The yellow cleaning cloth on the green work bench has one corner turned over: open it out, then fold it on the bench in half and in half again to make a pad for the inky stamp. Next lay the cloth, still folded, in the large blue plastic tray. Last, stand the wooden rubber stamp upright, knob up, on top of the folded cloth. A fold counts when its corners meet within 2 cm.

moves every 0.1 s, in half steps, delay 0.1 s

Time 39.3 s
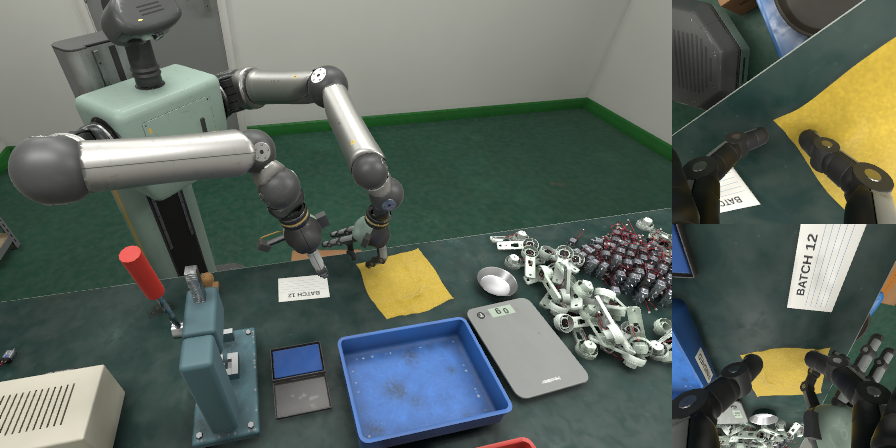C541 R489655395529595510467500594036t500472644i523602629m500526647r477602629e398573362 L515683425481598509588521457025t500522645i523399631m500479646r477397629e492589481

L504446505500504500500
L524448510497516497500t500504500i500497497
R502500506 L548464517493530494500e488474496
R523512523 L570480523491544493500
R544524542 L583488528489552489500
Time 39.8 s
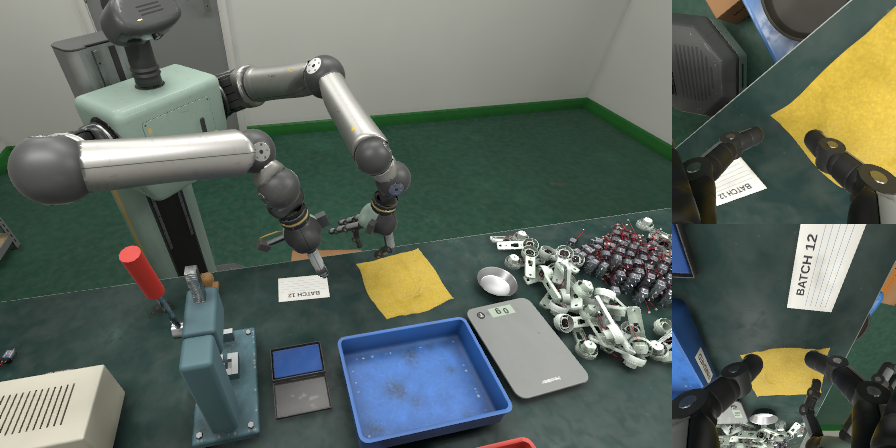C541 R489655396529595510467500594036t500472644i523602629m500526647r477602629e399573363 L521673427484598508582518446035t500527645i523399631m500474646r477397629e489582482

R555528553 L588494530489554489500e507510506
R555526555499500498500 L588494528489554489500e513526505
R555526553 L585496527489554489500e515534505
R553528549 L580494525489550489500e514536503
R551528550 L548496517492532492500
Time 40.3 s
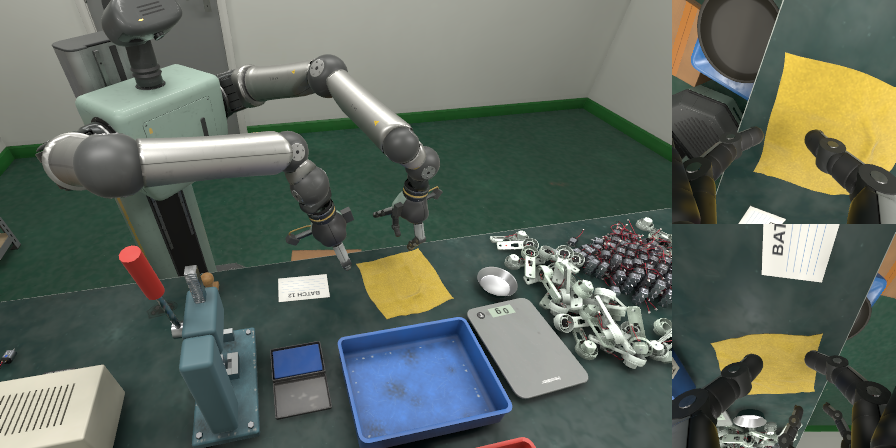C541 R503663409529595510467500594036t500472644i523602629m500526647r477602629e414577373 L546671434496600503546504411036t500528645i523399631m500474646r477397629e492584484

R552526552 L514496507
R552526552499500498500
R548526547
R529516529
hold
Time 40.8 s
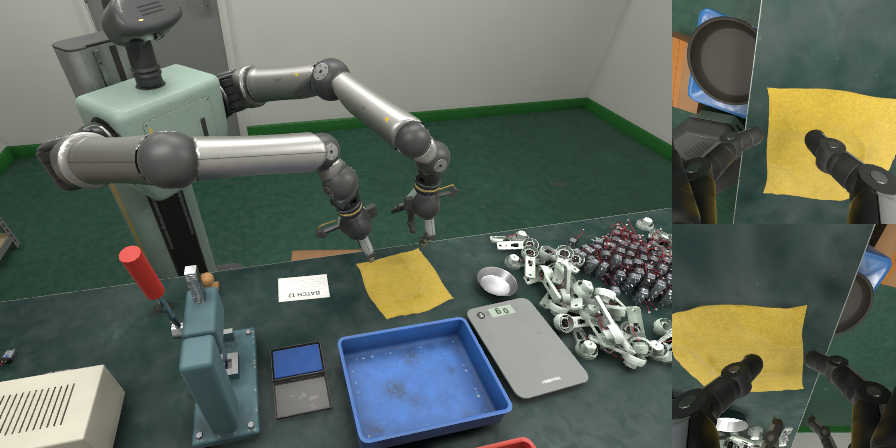C541 R518671422529595510467500594036t500472644i523602629m500526647r477602629e428584389 L553671436500600499533500406036t500528645i523399631m500474646r477397629e493586486

hold
L494498500
hold
hold
hold
R499498498
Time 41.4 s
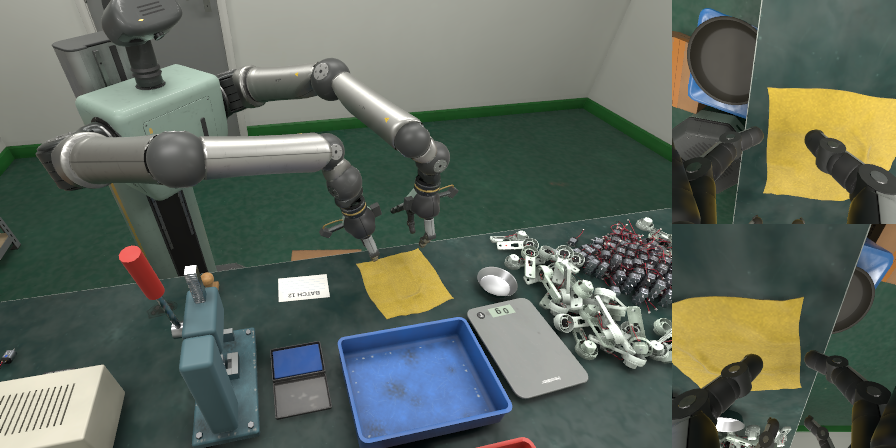C541 R519671424529595510467500594036t500472644i523602629m500526647r477602629e429585390 L552671436500600499533500406036t500528645i523399631m500474646r477397629e493586486

hold
hold
hold
R493526503 L495526504
R487554505 L495552504
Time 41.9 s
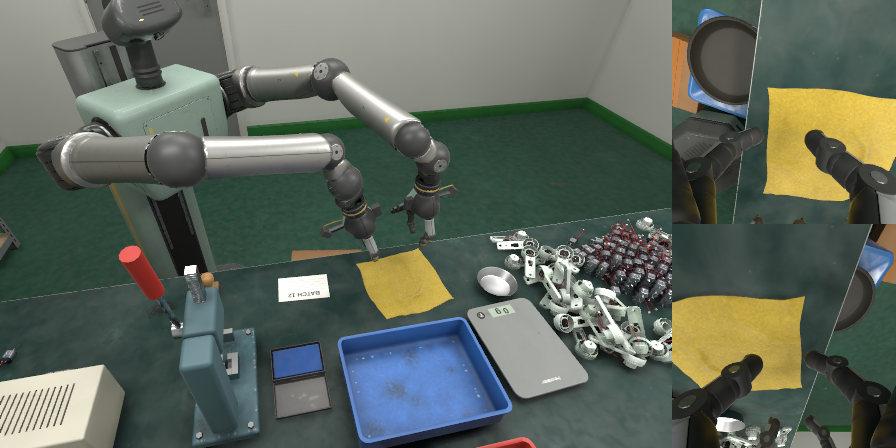C541 R519672423530595510467500594036t500472644i523602629m500526647r477602629e429585390 L552672436500600499533499406036t500528645i523399631m500474646r477397629e493586486

R489564505500498500500e507532497 L497560503500498500500e510552494
R493552503 L497550503
R493534503 L495534504
R494520500 L494518502
R496512500 L496512502
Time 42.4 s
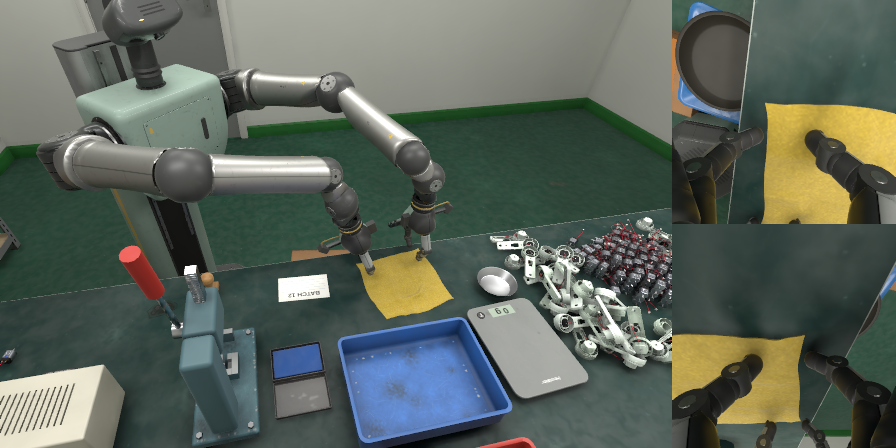C541 R517686425529595510466500594036t500472644i523602629m500526646r477602629e431592389 L552685437499600500534500406036t500528645i523399631m500474646r477397629e496594487

R496518500 L496512502
Rt500500501 L498508501
Rm500500501
Rt500504500i500498502m500493499r500498502
Rt500508498i500494505m500487497r500494505
Rt500511497m500482495 Lt500498500i500498498m500501500
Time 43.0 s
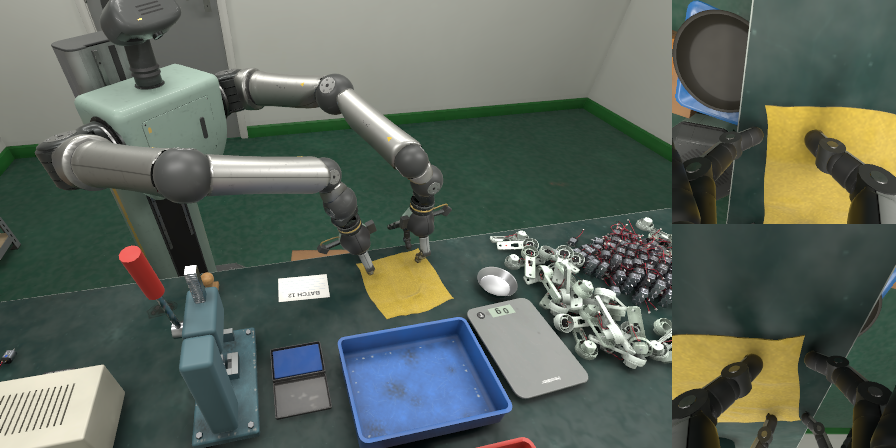C541 R517686425530595510466501594036t500472644i523602629m500526646r477602630e431593389 L552687437500600499534499406035t500527645i523399631m500474646r477397629e496596487

R496510500t500512497i500494505m500484495r500494505 L499502498t500495500m500504500
R494502500t500512498i500494505m500489497r500494505
R496500500t500511498i500494505m500493498r500494505 L497502499t500495500m500504500
R499500498t500509499i500493505m500494499r500493505 L497502499t500495500m500504500
R499498498t500507499m500495499 L497502499m500504500
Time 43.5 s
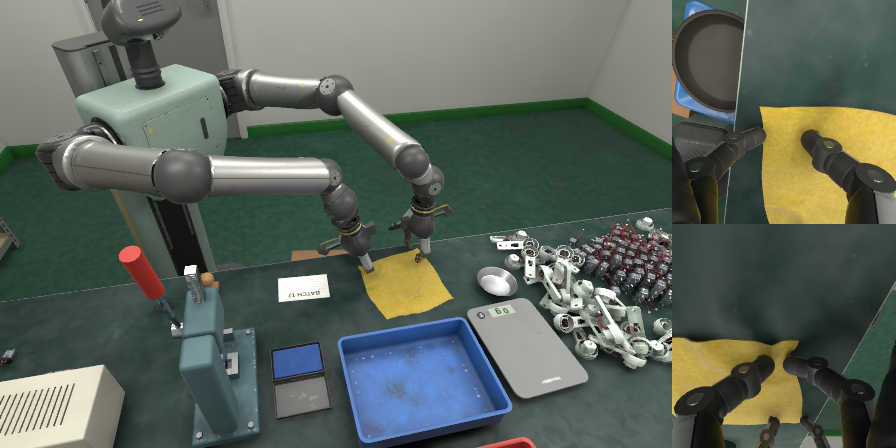C541 R517686424530595510466501594004t500484642i523594637m500506641r477594637e431593389 L552687436500600499534499406029t500524645i523400632m500477646r477397629e496596486

R498498496500500500500t500506499m500495499 L497502499t500495500m500504500
R500498496t500506499i500498501m500495499r500498501 L497502499t500495500m500504500
R500498496t500506499i500498501m500494499r500498501 L497502499m500504500
R500498496t500504500i500497502m500496500r500497501 L497502499t500495500m500504500
R500498494t500502500i500496502m500498500r500496502 L497502499m500504500
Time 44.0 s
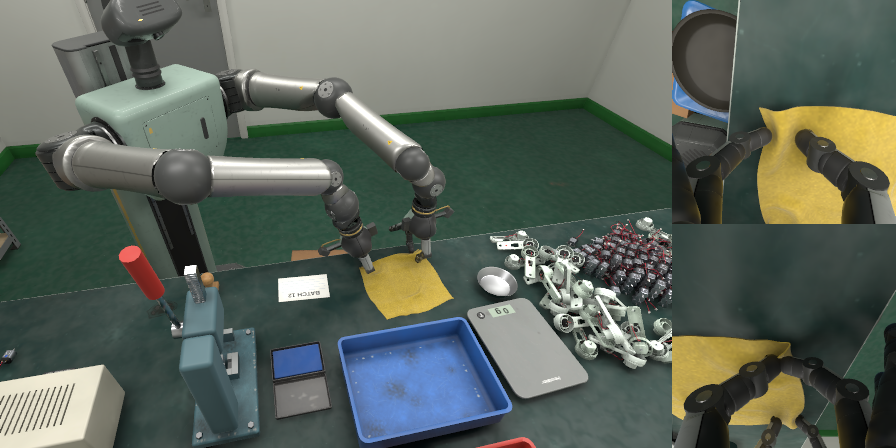C541 R518686423529595510466501594000t500490641i523588641m500503641r477588641e431593389 L553687435500600499534499406018t500518645i523400632m500482646r477397629e495597484

R500500494t500504500m500495499r500496502 L497502499t500495500m500504500
R500500496t500505499i500499501m500493498r500495503 L497502499m500504500
R500500496t500506498i500498501m500492497 L497502499t500495500m500504500
R500500496t500508497i500498501m500489495 L497502499m500504500
R498502496t500508497i500501499m500488495 L496502500t500496500m500505500
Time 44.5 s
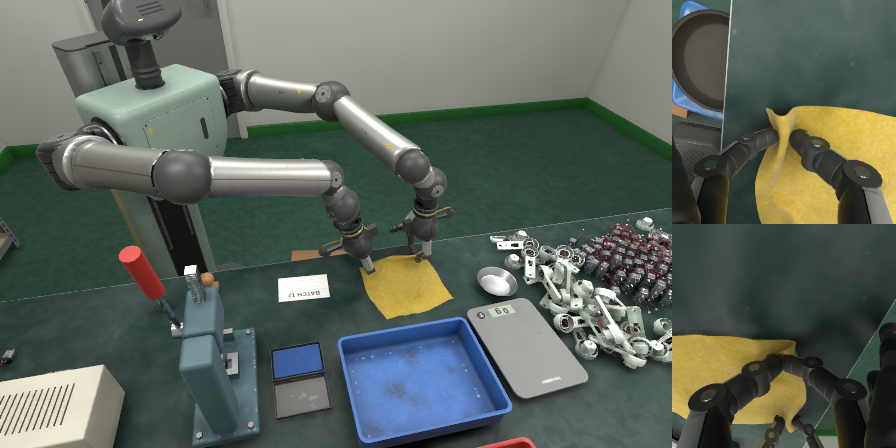C541 R518686421529595510466501594000t500491643i523585642m500504643r477582644e431593389 L553687434500600499534499406007t500513645i523400632m500488646r477397629e494598481

R498502496i500499500 L496502502t500496500m500505500
R498500496t500508497i500497501 L496502502t500495500m500506500
Ri500496502 Lt500495500m500507499
Ri500495502m500487494 Lt500500499m500507499
R498498501i500494503 L496498502t500502500m500507499
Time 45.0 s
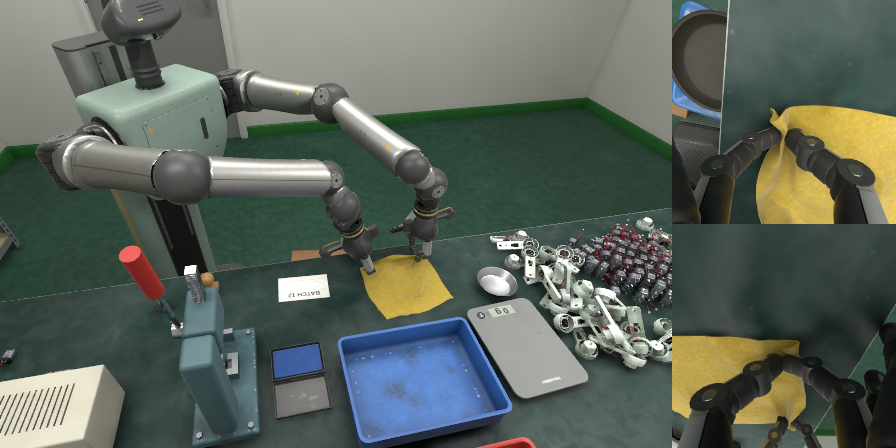C541 R518686421529595510466500594000t500491643i523585642m500504644r477581644e431593388 L554687434500600499534500406000t500509645i523400632m500491648r477397629e493599480

Rt500509497 Lm500508499
Rt500509496i500494503 Lt500499500m500506499
R497500499 Lt500494498i500499499m500507496r500502501
Rt500510496 Li500501501m500507496r500504503
Rt500509496i500496502m500488494r500501499 Lt500490496i500502501m500512493r500504503
R498500501t500501499i500503498m500498498r500508495 Lt500486494i500503502m500520490r500506505
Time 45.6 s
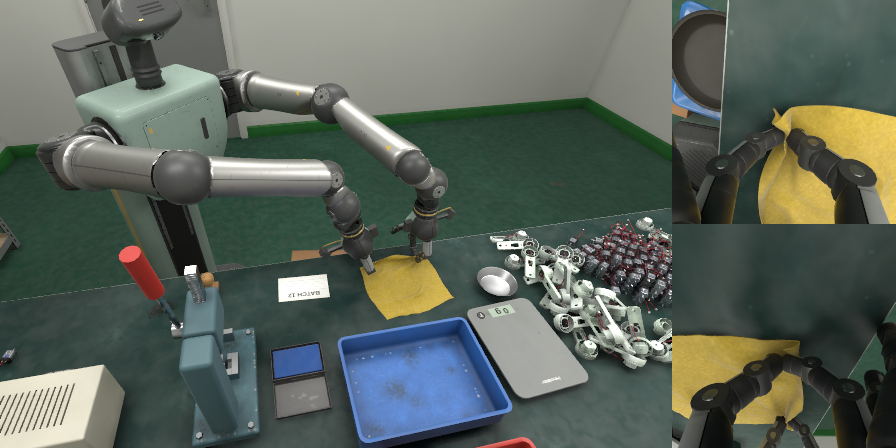C541 R518686421529595510466500594000t500491643i523583642m500504644r477581644e430593388 L554687434500600500534500406000t500511645i523401633m500493648r477400631e493599480

R497500503t500488501i500510494m500513502r500513492 Lt500485493i500505504m500523488r500506505
R496500506498500501500t500481501i500512492m500521502r500518488 Li500507505r500506505
R496500506t500481502i500516489m500520503r500513491 Lr500507505
R495500504498500501500t500482501m500514501r500511492 Li500507504r500507504
R495500504498500501500t500486501i500507494m500509501 Li500507504r500507504
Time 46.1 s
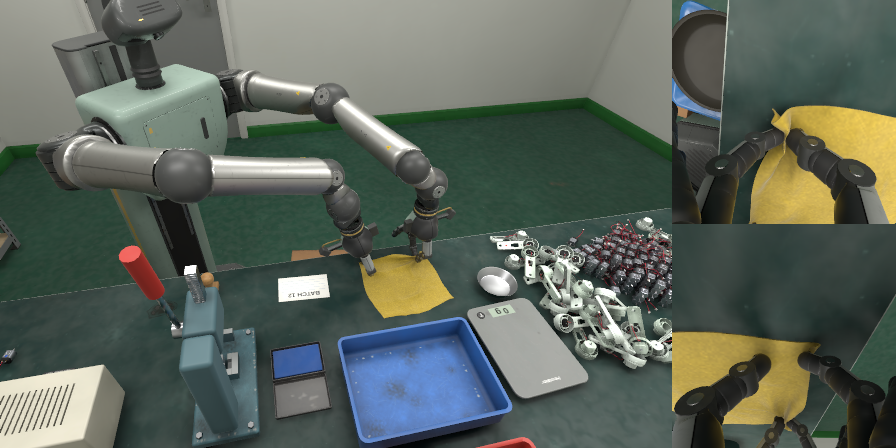C541 R518686422529595509467501594026t500477644i523598633m500521646r477598633e431593389 L554687434500600500534500406000t500511645i523410639m500493648r477408638e493599480

R496500506498500501500t500490500m500508501 Li500507504r500507504
R497500508i500501499m500507501 Li500507504r500507504
R497500508498500501500t500501500m500501501 Li500506503r500507504
R497500508t500509499i500502498m500491499r500499500 Lr500506503
R495500509t500514498i500498502m500484496r500496503 Li500503501
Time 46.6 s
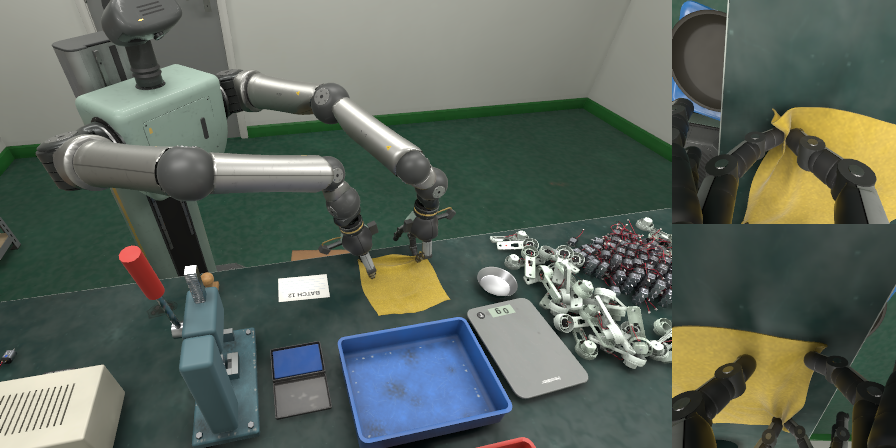C541 R518686423528596508467502594040t500467645i523600631m500524646r477601631e431592390 L554687434500600500534500406000t500511645i523419644m500493648r477419644e493599480

R496500506498498501500t500515496i500494505m500482494r500494505 Li500503501
R498498505t500500501i500504496m500508502r500502498 Lr500502500
R496496506498500501500t500495502i500504496
Ri500504497
R495498504
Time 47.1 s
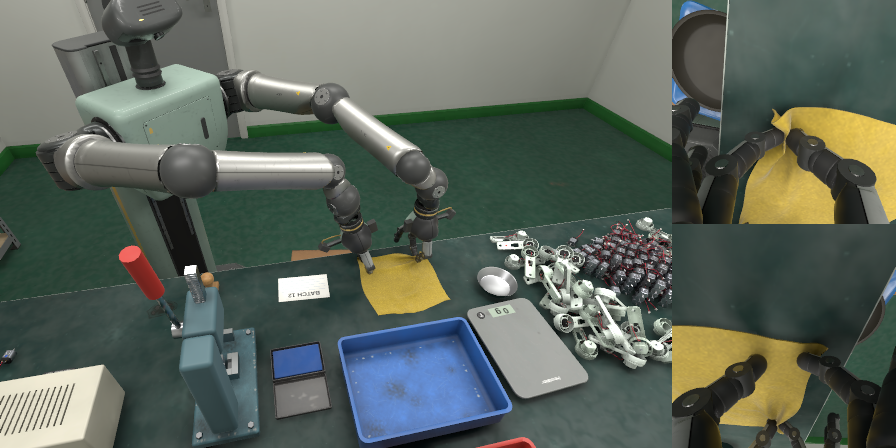C541 R517686425527596507466503594029t500475644i523598633m500521646r477595636e432592392 L554687434500600500534500406000t500511645i523422645m500493648r477423645e493599480

Ri500504496m500506501
Ri500503497
Rm500506501
Rm500506501
R498496501
R499486503m500506501
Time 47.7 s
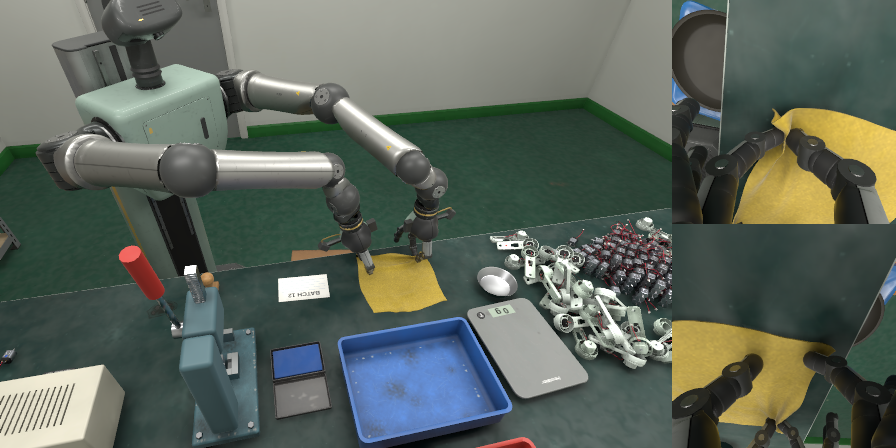C541 R517685425527596507466503594035t500472645i523602629m500525646r477595635e432592392 L554687434500600500534500406000t500511645i523422645m500493648r477423645e493599480

R499478507497504499500
R501480517497514499500m500499500
R503490527497522499500m500497500
R503500523497520499500
R500506515497514499500m500497500
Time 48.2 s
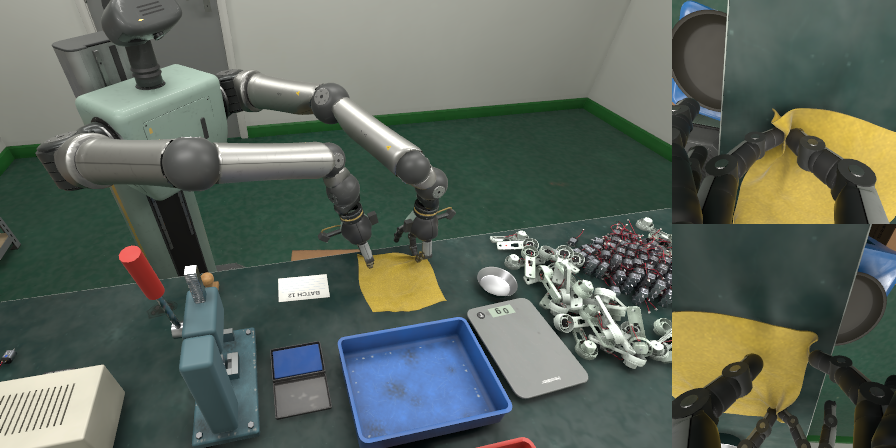C541 R518682428528596503475505597039t500472645i523602629m500529647r477595635e433590396 L554687434500600500534500406000t500511645i523422645m500493648r477423645e493599480

R499510507
R499514503
R497516499
R497512499
R497508497m500501500
